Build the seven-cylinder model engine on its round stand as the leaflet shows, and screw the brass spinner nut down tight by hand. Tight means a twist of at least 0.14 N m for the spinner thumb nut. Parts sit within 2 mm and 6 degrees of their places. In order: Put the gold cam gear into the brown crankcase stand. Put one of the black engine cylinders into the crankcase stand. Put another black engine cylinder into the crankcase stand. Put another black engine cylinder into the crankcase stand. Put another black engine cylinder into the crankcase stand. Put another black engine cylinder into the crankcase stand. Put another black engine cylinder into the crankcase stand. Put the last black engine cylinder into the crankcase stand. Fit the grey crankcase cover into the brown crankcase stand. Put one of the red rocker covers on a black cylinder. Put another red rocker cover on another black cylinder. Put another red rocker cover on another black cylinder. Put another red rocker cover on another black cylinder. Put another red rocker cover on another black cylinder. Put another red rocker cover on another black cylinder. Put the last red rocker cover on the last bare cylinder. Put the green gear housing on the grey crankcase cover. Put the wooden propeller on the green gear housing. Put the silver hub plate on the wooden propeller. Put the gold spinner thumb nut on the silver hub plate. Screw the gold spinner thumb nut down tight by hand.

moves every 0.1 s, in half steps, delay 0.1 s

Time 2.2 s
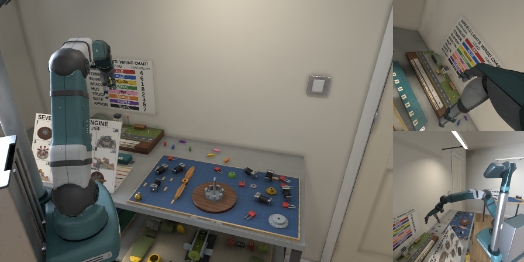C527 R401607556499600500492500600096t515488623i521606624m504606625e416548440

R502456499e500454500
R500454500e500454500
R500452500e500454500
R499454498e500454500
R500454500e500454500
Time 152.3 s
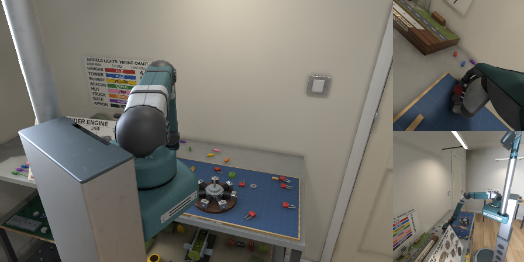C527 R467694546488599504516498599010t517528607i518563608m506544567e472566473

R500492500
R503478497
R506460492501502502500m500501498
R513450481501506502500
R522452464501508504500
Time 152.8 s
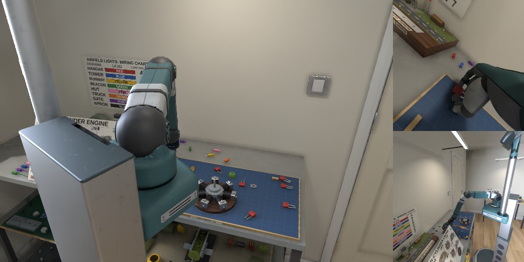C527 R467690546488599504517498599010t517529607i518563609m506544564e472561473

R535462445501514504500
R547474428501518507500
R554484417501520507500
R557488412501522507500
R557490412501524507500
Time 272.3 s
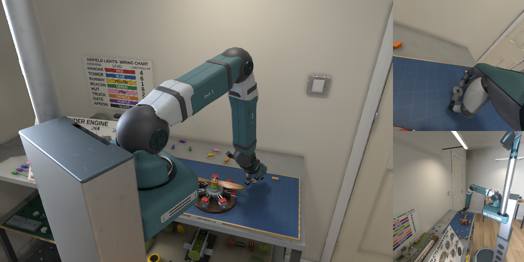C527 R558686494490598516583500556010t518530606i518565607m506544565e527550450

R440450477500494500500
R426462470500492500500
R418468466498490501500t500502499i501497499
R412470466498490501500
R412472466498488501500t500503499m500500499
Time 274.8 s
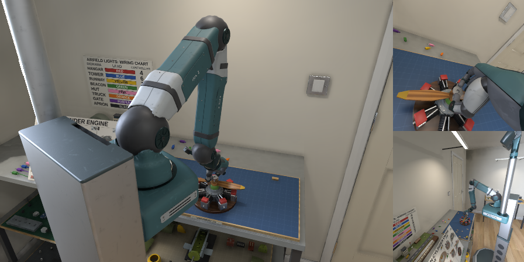C527 R517669476484597518575500566010t517530606i518565607m506544568e511531453

R500504500
R500504500
R500506500
hold
hold
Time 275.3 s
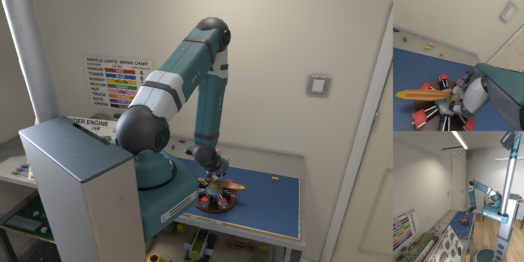C527 R517670476485597518575499566010t517530606i518565607m506544568e511532453

hold
R500502500
R499506498
R499512498
R500514500
R500512500
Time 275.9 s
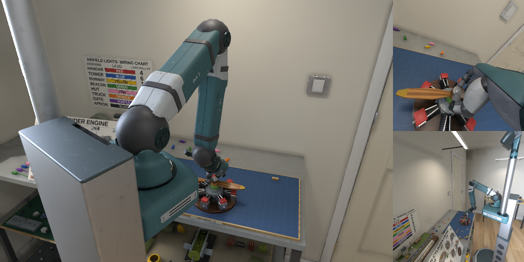C527 R517671476484597518575499566010t517530606i518565607m506544568e511534454

R502508499
R502504499
hold
R500502500
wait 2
Rt500501500i500499500
Rt500499500i500501500
Rt500496500i500503500
Rt499494500i499506500
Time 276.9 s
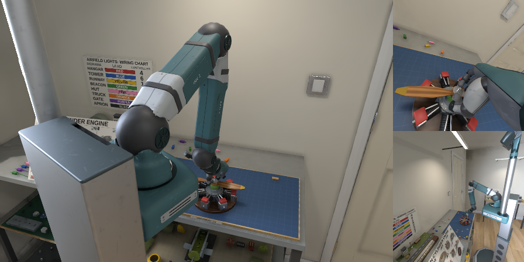C527 R517673476485597518575499566010t517529606i518565607m506544568e512536455

Rt499494500i499506500m500500503
Rm500500505
Rm500500505
hold
R500492500m500500502
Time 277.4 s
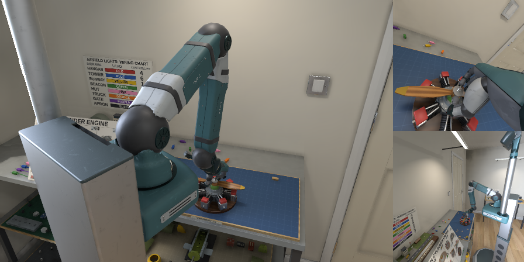C527 R517673476485597518575499566020t516523606i517572607m506544572e512536455

R494484499
R476478499499492498500
R450478499499484498500
R415486500497472497500
R383496500496460495500
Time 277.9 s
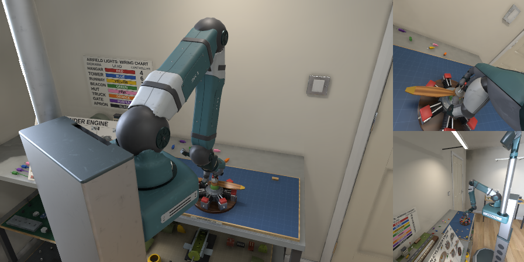C527 R514670476484597517573499569020t516523606i517572607m506544574e508532455

R361504500495450494500
R349508499495446494500
R344510499496442495500
R341512498498440494500
R341514498498440494500
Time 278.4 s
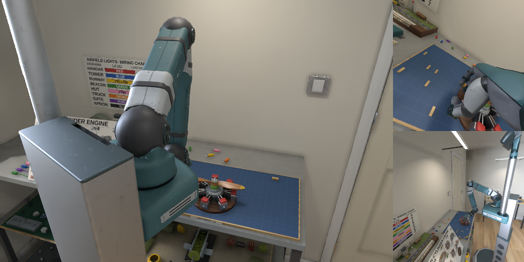C527 R480670475485599506536500593020t516523606i517572607m506544574e484533464

R345514497499442496500
R364518498499450496500
R404518496500466497500
R451510496500484500500
R482502500
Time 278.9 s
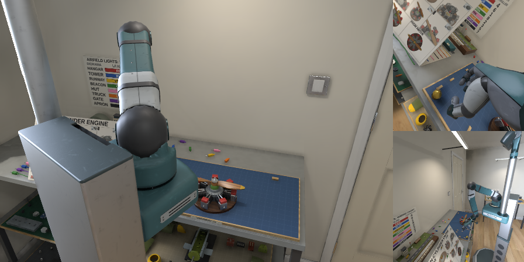C527 R447674475489599499492500600020t516523606i517572607m506544574e455536464

hold
hold
hold
hold
Rt501499501i500501502m500500501
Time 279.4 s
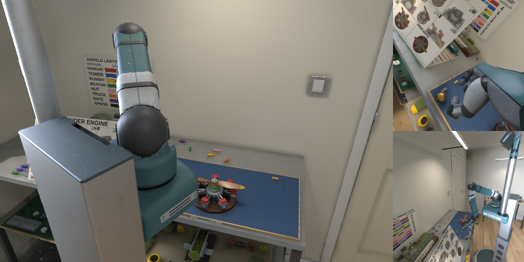C527 R445675475488599499491500600020t516523606i517572607m506544574e453536464

Rt501495509i500508511m499501512
Rt503483517i502520517m499510532
Rt500473516i503529514m499539547
Rt500471508i505522506m501559538
Rt498482502i503513500m501553519
Rt498492499i504504499m501527502
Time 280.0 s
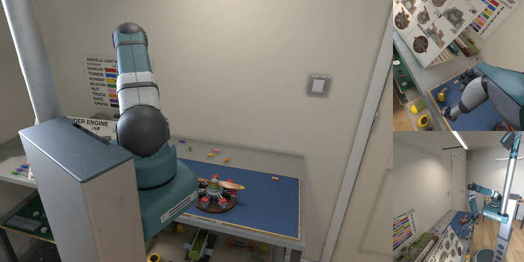C527 R445675475488599499491500600064t518502624i519598625m505564616e453536464

Rt498497499i503504499m501510499
hold
R500502500t499513501i501488501m500488500
R497506500500498500500t500516501i500488501m500487500
R494512499t500515501i500488500m500488500
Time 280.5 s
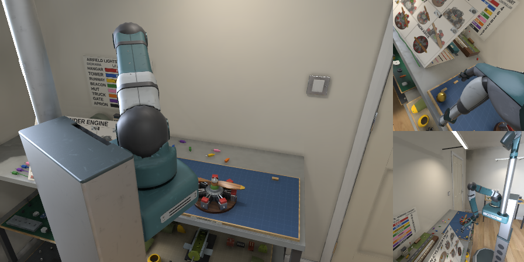C527 R445675475488599499491500600096t515491624i523603625m506603625e453536464

R490516498500496500500t500511500i500490499m500488500
R487522497500496500500t500513500i500489500m500488500
R487524500502494499500t500513500i500488500m500488500
R489526499t500505500
R492528499500496500500t500503500i500497500m500498500
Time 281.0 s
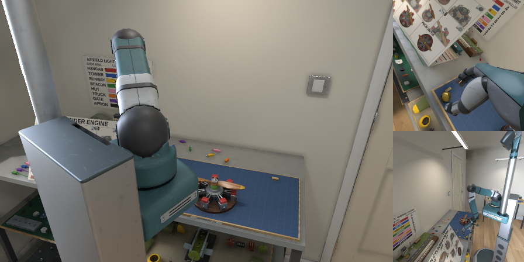C527 R442679474489599499487500599054t515514625i523583625m506582625e450541465

R494532499t500502500i500496500m500496500
R497534500i500495500m500495500
R499530498t500501500i500499500m500499500
R502520499t500509498i500496499m500496499
R500510500t500502500i500499500m500499500
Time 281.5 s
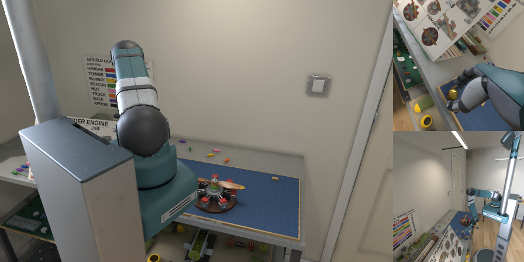C527 R441687474489599498485500599043t515517625i523576625m506575625e448550467

R500504500t500505500i500497500m500497500
Rt500497501i500500501m500500501
Rt500498500
Rm500501500
Rt500512500i500488500m500488500
Rt500512500i500487500
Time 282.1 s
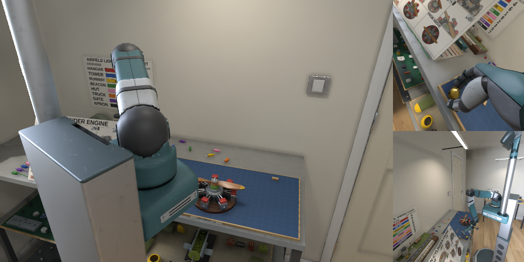C527 R441689474489599499486500599040t515520624i523574626m506574625e448551468

Rt500512500i500486499m500488500
Rt500499500i500495500
Rt500504499i500497499m500498499
Rt501510497i499496498m500497498
Rt501515496i499494498m500496498
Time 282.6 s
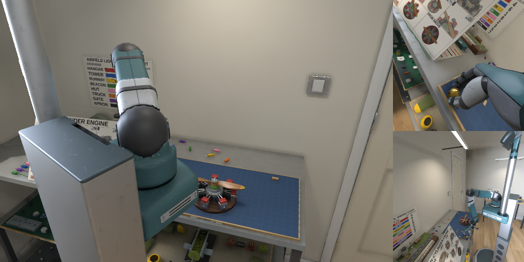C527 R441689475489599499486500599022t515526625i524563626m506563626e448551468

Ri499494498m500496498
Ri499492498m500494498
Rt502513497
hold
hold
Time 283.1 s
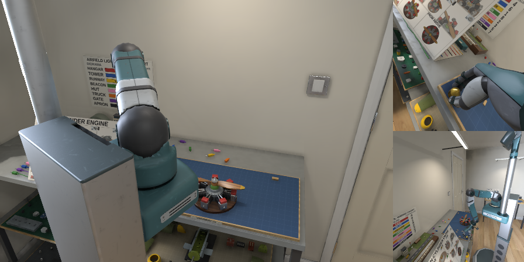C527 R441689474489599499486500599020t515529624i524563626m507563626e448551468

hold
hold
R500496500
R500490500
R504476499
R510462500500502500500
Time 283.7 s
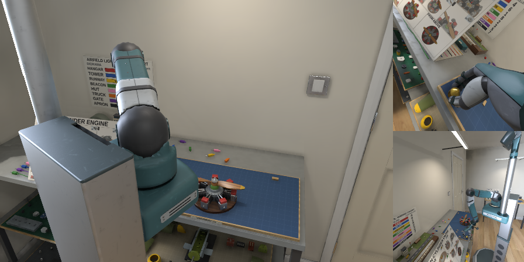C527 R441688475489599499486500599020t515528624i524563626m507563626e448550468

R523452499500506500500
R541448500500512500500
R562452501500520500500
R582462503500526500500
R595470502500530500500
